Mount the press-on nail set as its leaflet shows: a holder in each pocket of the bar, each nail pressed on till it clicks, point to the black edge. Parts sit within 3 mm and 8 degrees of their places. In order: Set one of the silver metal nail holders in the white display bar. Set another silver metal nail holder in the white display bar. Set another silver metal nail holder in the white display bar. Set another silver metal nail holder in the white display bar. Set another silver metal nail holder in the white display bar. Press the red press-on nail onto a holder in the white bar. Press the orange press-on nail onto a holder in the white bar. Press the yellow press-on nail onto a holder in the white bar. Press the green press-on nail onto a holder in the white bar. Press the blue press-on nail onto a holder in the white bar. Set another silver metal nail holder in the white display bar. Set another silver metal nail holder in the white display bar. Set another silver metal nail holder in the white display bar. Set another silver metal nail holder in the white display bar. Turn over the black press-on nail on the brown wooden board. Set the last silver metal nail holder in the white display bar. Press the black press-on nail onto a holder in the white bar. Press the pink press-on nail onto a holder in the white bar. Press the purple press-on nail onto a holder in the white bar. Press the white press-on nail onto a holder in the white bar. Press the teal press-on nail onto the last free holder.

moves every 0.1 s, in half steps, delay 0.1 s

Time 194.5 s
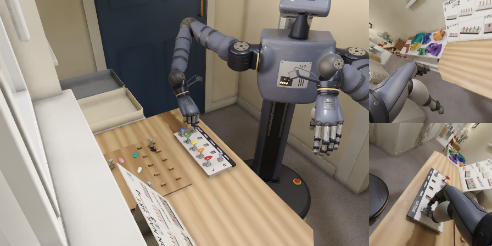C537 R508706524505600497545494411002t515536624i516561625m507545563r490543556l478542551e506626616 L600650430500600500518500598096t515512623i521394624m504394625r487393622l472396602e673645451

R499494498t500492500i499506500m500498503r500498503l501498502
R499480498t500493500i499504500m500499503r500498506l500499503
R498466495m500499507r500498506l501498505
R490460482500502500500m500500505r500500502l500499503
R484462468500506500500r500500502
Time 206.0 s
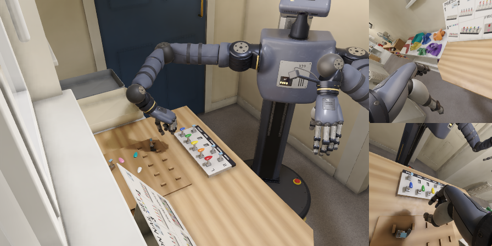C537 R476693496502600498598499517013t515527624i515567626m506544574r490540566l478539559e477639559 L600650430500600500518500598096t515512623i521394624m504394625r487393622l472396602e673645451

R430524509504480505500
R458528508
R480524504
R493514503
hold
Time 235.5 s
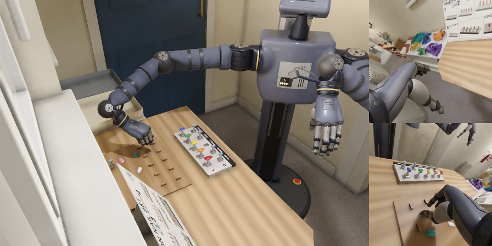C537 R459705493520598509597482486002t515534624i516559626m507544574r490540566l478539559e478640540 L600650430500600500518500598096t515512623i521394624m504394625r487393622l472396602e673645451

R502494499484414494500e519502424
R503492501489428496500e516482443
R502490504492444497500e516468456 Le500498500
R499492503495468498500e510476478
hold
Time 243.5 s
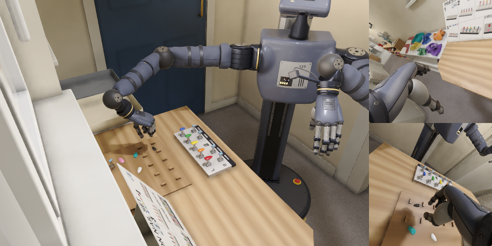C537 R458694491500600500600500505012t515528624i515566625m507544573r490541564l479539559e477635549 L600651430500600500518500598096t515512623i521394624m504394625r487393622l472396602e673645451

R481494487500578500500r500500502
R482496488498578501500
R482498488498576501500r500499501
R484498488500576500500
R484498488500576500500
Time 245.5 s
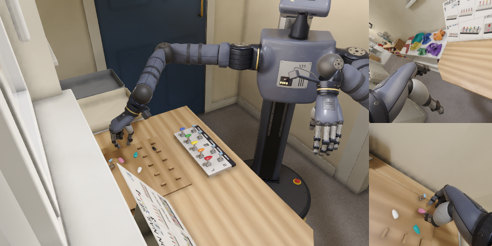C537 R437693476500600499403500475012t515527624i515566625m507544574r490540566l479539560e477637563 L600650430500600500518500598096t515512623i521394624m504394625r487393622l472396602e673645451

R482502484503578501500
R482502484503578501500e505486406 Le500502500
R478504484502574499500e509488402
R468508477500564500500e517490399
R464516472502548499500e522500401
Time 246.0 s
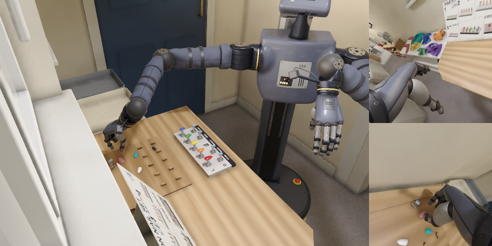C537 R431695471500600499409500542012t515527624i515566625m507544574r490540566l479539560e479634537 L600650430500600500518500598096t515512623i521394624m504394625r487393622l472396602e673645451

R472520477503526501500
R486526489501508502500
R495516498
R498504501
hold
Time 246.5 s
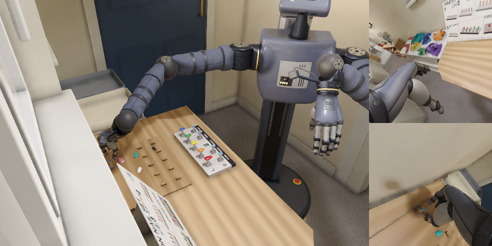C537 R426699468500600500415500553012t515527624i515566625m507544574r490540566l479539560e481636527 L600650430500600500518500598096t515512623i521394624m504394625r487393622l472396602e673645451

R502500499500500500500
R500502500t500503500i500497500
R497512499i500497499r500500499l500500499
R497524497i500498500r499500500l500501500
R499528498t500502500i500498500
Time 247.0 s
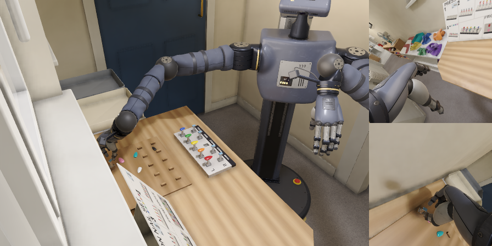C537 R426702468500600500415500553008t515530624i516563625m507544574r490540566l479539559e482637526 L600650430500600500518500598096t515512623i521394624m504394625r487393622l472396602e673645451

R499526498t500503499i500496499m500500497r500501498l500500498
R500516500t500501500i500499500m499500500r501500500l500499500
Rt500499501i500502501r500500501
Rm500500502l500500501
hold
Rt500505500i500495500
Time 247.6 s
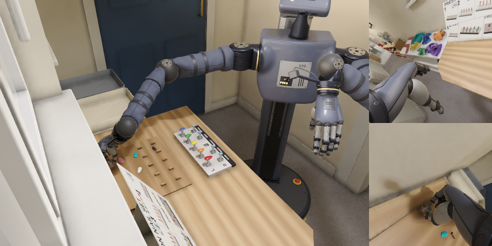C537 R426705467500600500415500553008t515530625i516564626m506543574r490540566l478539560e482639525 L600650430500600500518500598096t515512623i521394624m504394625r487393622l472396602e673645451

Rt500507500i500494500
Ri501493500
Rt500506500i501493500
Rt500503499i500496499
Rt501507497i501492496m500500499r500500499l501500499
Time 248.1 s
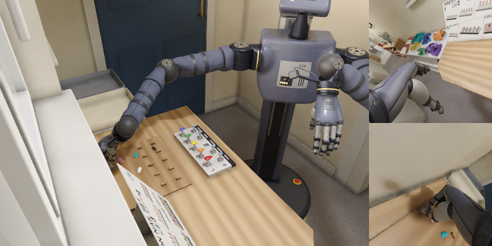C537 R426705467500600500415500553000t515536625i516558627m506544574r490540566l478539560e482639525 L600650430500600500518500598096t515512623i521394624m504394625r487393622l472396602e673645451

Rt501512495i502489495m500500497r500500497l501500497
Rt501513495i502489495
Rt501512496i502489496m500500497r500500497l501500497
R500496500m500500497r500500497
R500478500m500500497l501501498
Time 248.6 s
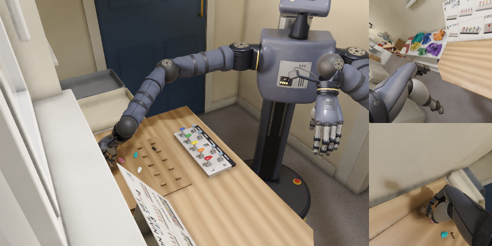C537 R426705467500600500415500553000t515537624i516557625m506544570r490540562l479539556e482639525 L600650430500600500518500598096t515512623i521394624m504394625r487393622l472396602e673645451

R502456499m500500497r500500497l500500498
R515442504500498500500
R532440512502492499500m500500497r500501497l500500498
R549448518504480498500
R563460520505468498500m500500497r500501498l500501498
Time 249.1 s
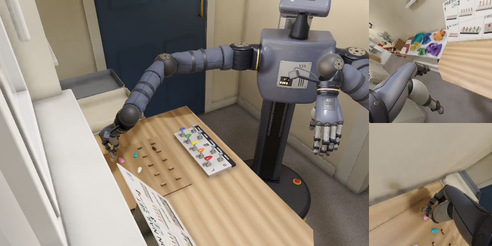C537 R432691469500600501411499546000t515537624i516557625m507544566r490541558l479540553e479634534 L600650430500600500518500598096t515512623i521394624m504394625r487393622l472396602e673645451

R568472520507456497500
R568482520507446495500
R567490519508442492500t502511497m500501498r500501499l500501499
R564496518508442492500
R563498518508444492500
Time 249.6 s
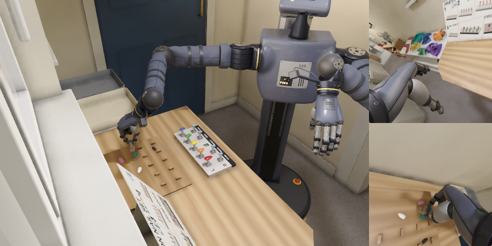C537 R451687475502600508400502498000t515537624i516557625m507545563r490542556l478541551e477635552 L600650430500600500518500598096t515512623i521394624m504394625r487393622l472396602e673645451

R563498518507444490500r499502499l500501500
R561500519508442488500
R561502519508442488500
R563502518506444489500
R563500518506444489500
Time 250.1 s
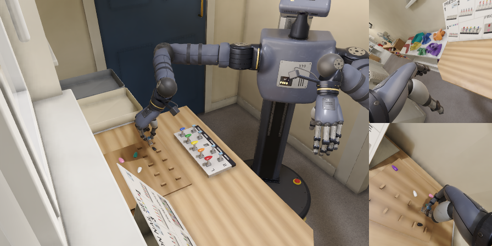C537 R468687480504599517416512447000t516537624i516557625m507545562r489543556l478542551e478637566 L600650430500600500518500598096t515512623i521394624m504394625r487393622l472396602e673645451

R563500518505444487500e507512536
R562500521506444484500e508514534
R562500521506444484500e508512527
R561500519505444482500e508510523
R562500521505446482500
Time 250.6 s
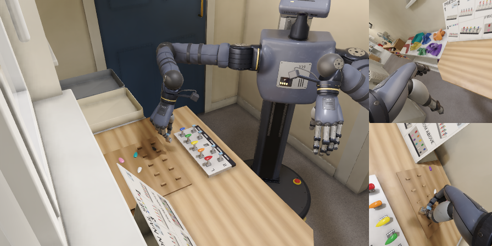C537 R485687486506597525458525413000t516537624i516557625m507545562r489543556l478542551e480640574 L600650430500600500518500598096t515512623i521394624m504394625r487393622l472396602e673645451

R563500520505446482500
R563502520505446481500
R563502518504446479500
R563504518506446478500
R564508518506446478500
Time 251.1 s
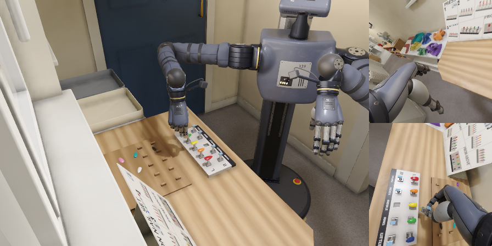C537 R503687491508594532511531406000t516537624i516557625m507545562r489543556l478542551e480640576 L600650430500600500518500598096t515512623i521394624m504394625r487393622l472396602e673645451

R572516521504452479500
R578526523503460481500
R563536520501474488500
R543542514502488495500
R522542506
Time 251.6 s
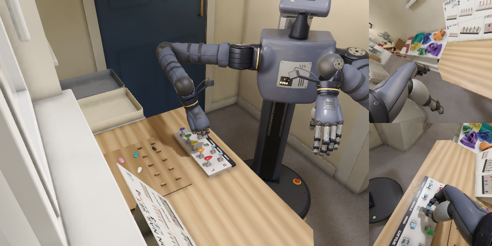C537 R520695496509592537544530415000t516537624i516557625m507545562r489543556l478542551e479639573 L600650430500600500518500598096t515512623i521394624m504394625r487393622l472396602e673645451

R507538501
R500524500
hold
hold
hold
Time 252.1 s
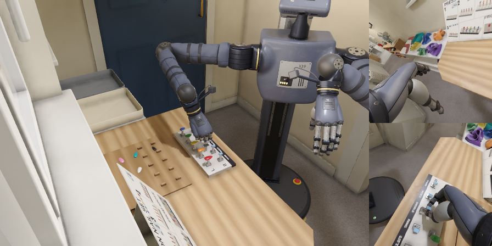C537 R521701496510592538544530415000t516537624i516557625m507545562r489543556l478542551e479639572 L600650430500600500518500598096t515512623i521394624m504394625r487393622l472396602e673645451

R499508498497500497500
R496518495496498495500
R497516497
R499508498
R497504497
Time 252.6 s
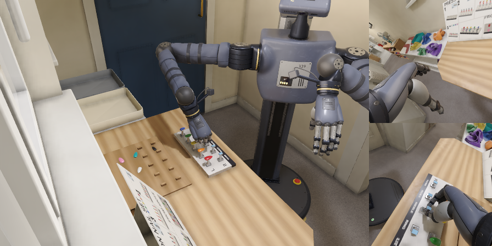C537 R521704495511593536546527415000t516537624i516557625m507545562r489543556l478542551e479639572 L600650430500600500518500598096t515512623i521394624m504394625r487393622l472396602e673645451

R494502496497500499500
R497500499494500501500
R503500503486500502500e509512526
R505500511472500506500
R506498519459500507500t502512496
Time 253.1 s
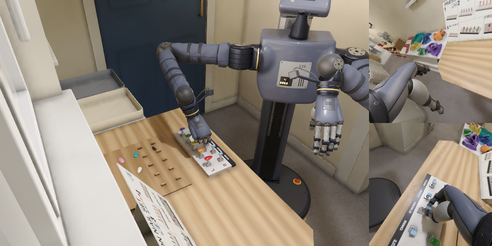C537 R520704495509596525545518413000t516537624i516557625m507545562r489543556l478542551e481641579 L600651430500600500518500598096t515512623i521394624m504394625r487393622l472396602e673645451

R507502525458500508500
R507504525462500508500
R505506517476500504500
R504508509489500500500e518512531
hold
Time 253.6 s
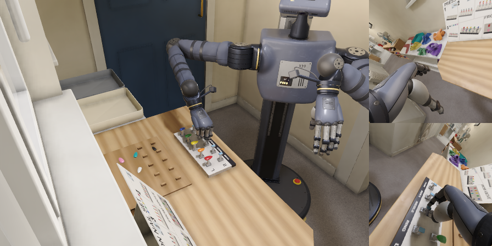C537 R522705500504600497545496411000t516537624i516557625m507545562r489543556l478542551e490645597 L600650430500600500518500598096t515512623i521394624m504394625r487393622l472396602e673645451

R500502500
R500502500500500500500
hold
Rt502508497i501491497
R500504500t500503499i500497499
Rt500499500i500501500
Rt500498500i500502500
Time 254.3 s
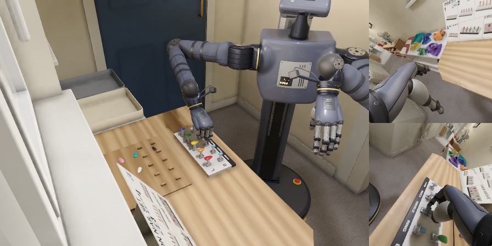C537 R522706500504600497545495411000t516536624i516558625m507545562r489543556l478542551e490646598 L600650430500600500518500598096t515512623i521394624m504394625r487393622l472396602e673645451

R500500500t500497500i500503500
R499498498t500496500i500504500
R500494500t500493500i499507500m500499505r500498504l501498503
R500480500m500499504r500499503l500499503
R500466500t499496500m500499507r500498506l500499504
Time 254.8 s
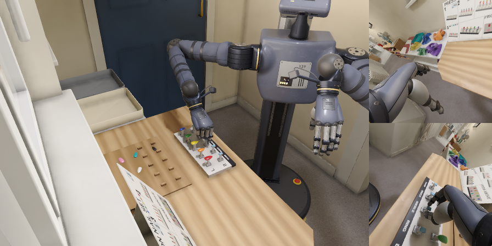C537 R522705500504600497545495411010t516530624i516564625m507544565r490542558l478541553e490646598 L600650430500600500518500598096t515512623i521394624m504394625r487393622l472396602e673645451

R503456501r500499504
R503454501m500501504r500500504
R502470499m499501503r500500502l501498503
Rm500499503r500500502
R500498500m500500502r500500502l501499503
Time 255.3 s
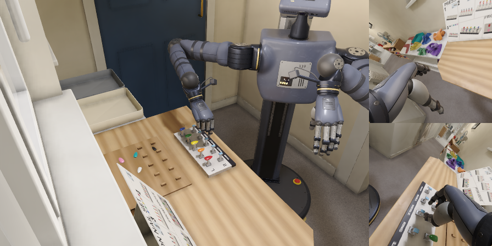C537 R522695500504600497545495411013t515527624i515567626m506544572r490541564l478539557e491645599 L600650430500600500518500598096t515512623i521394624m504394625r487393622l472396602e673645451

Rm500500502r500500502
hold
Rt500496501i499505501
Rt500484502i499518502
Rt500471501i500530500
Rt500468498i500530497r500499500
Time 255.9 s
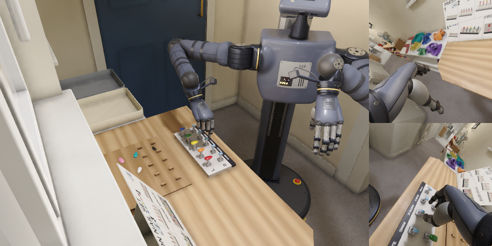C537 R522695500504600497545495411030t515517626i514580628m506544574r490541566l479539559e491646599 L600650430500600500518500598096t515512623i521394624m504394625r487393622l472396602e673645451

Rt500477496i501520496
hold
hold
hold
hold
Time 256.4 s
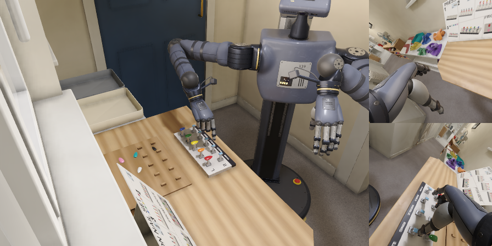C537 R522695500504600497545495411072t515488623i515606624m506544574r490540566l479539559e491646599 L600650430500600500518500598096t515512623i521394624m504394625r487393622l472396602e673645451

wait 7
R491486500t500514502i499486502
R478472499500498500500t500517500i499482498e503510501
R454474499501484502500t500515496i500485495e498514496
R429482498501466502500t500511490i501488485
R420488496499446503500t501511484i501489485
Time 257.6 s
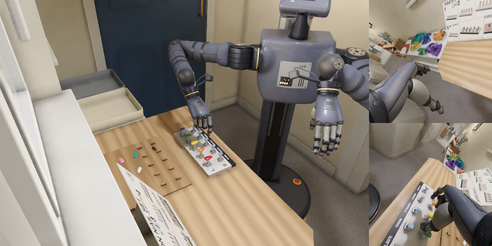C537 R514690500503600497552496415044t515506621i515586620m506544574r490540566l479539559e490647597 L600650430500600500518500598096t515512623i521394624m504394625r487393622l472396602e673645451

R421494493499430503500t501510487i501490490
R422496493500422504500t501512492i501490497
R425496494500422504500t501510498i501489500
R423500494500422504500t501510499i500495500
R423506494500422504500t500504500
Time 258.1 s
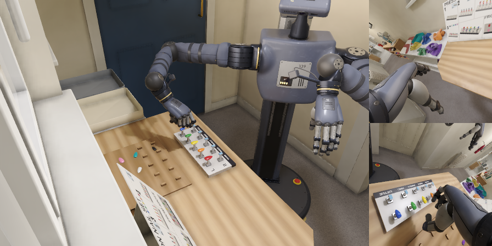C537 R492689498503600498594497466017t517524607i517568608m506544574r490540566l479539559e481641578 L600650430500600500518500598096t515512623i521394624m504394625r487393622l472396602e673645451

R421512495502422505500t500497500i501498499m500500499r500500499
R424516496502424505500t500497500i500497500m499500500r501500500
R430522496502432504500t500502500m500500501
R440530498502446504500m500500501r500500501
R454538500502464505500t500501500
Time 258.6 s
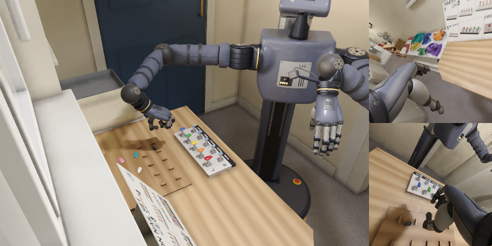C537 R472693497502600498594499533014t517526607i517565608m506543574r491540566l479539559e477636556 L600650430500600500518500598096t515512623i521394624m504394625r487393622l472396602e673645451

R467546499502478505500t501502499i501497499m500500499r499500499l500501499e502496464
R481546497t501502500i500500499r499500500l500501500e503498472
R493542499501498502500t500502499i500498499r500500499e503502481
R498524501t500501500i500501500m500500501r500500501l500500501
hold
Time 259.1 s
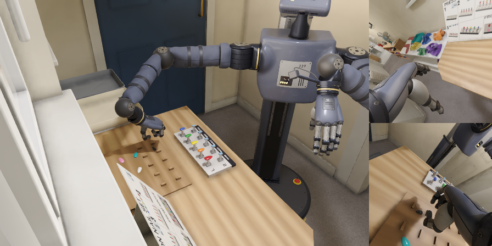C537 R466704497500600500589500546010t517529606i518564607m506543574r490540566l478540559e477636549 L600651430500600500518500598096t515512623i521394624m504394625r487393622l472396602e673645451

R501500502
hold
R500504500
R497518499502500499500
R497534499501500497500
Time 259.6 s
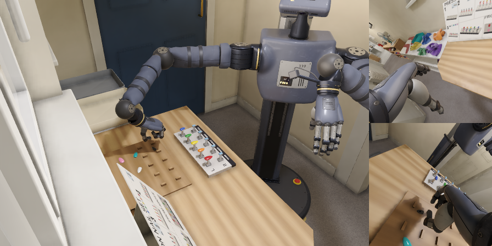C537 R466705497500600500589500546010t517529606i518565607m506543575r490540567l478539560e477636549 L600650430500600500518500598096t515512623i521394624m504394625r487393622l472396602e673645451

R499548498501500497500
R499554498501500497500
R500548500
R500534500
R500516500
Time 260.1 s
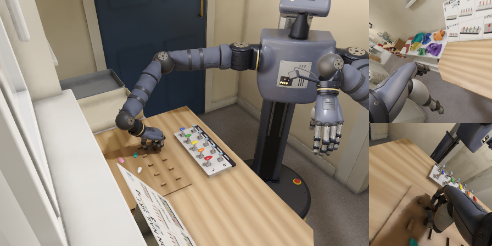C537 R466718496502600501589497546010t517529606i518565607m506543575r490540567l478539560e478639543 L600650430500600500518500598096t515512623i521394624m504394625r487393622l472396602e673645451

hold
Rt500499501
R500502500i499500501
Rt500504501i500497501
Ri500496501
R500502500t500504500i501495500
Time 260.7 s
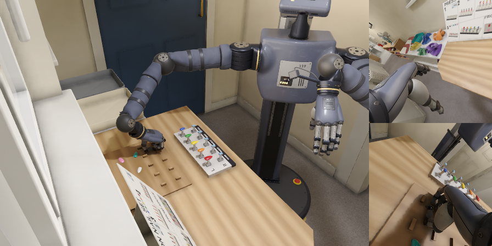C537 R465719496502600501589498546007t518531606i518563608m506543575r490540567l478539560e478639543 L600650430500600500518500598096t515512623i521394624m504394625r487393622l472396602e673645451

Ri501495500
Rt500502500i501495500
Ri500496500
Rt500498500i499500500
Rt500501499i500498499m500500498r500500498l501500498
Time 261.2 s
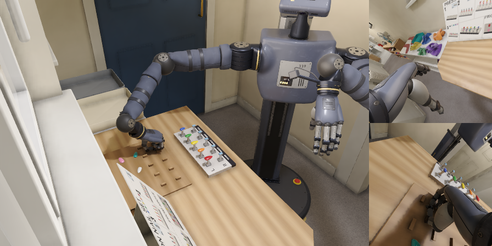C537 R466719496502600501589498546002t518534606i519558608m506543575r490540567l478539560e478639543 L600650430500600500518500598096t515512623i521394624m504394625r487393622l472396602e673645451

R500502500t500502498i500497498m500500497r500500497
Rt500503499m500500497l501500497
Rt500503499i501496499m500500497r500500497
Rm500500497r500500497l500500498
Rm500500497r500500497l500500498
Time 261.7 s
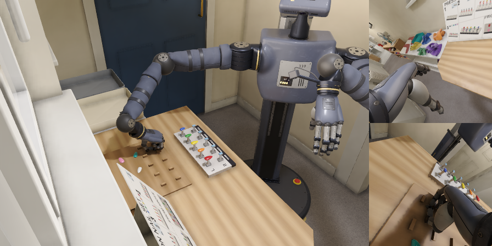C537 R466719496502600501589498546002t518534606i519558608m506543570r490540563l479539556e478639543 L600650430500600500518500598096t515512623i521394624m504394625r487393622l472396602e673645451

hold
Rm500500497r500501497l501501498
hold
R500498500
R500482500m500501498r500501499l500501499
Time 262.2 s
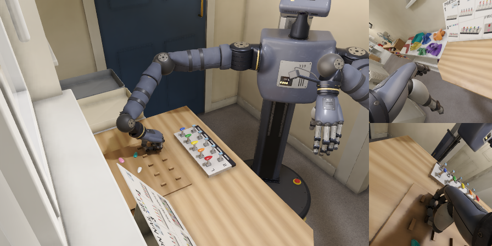C537 R466718496502600501589498546002t518534606i519557608m506543566r490540559l479541553e478639543 L600650430500600500518500598096t515512623i521394624m504394625r487393622l472396602e673645451

R503464501500502500500
R507448506500512500500
R511442510500522500500r500501499l500500499
R516452512500530500500
R522466515502534499500
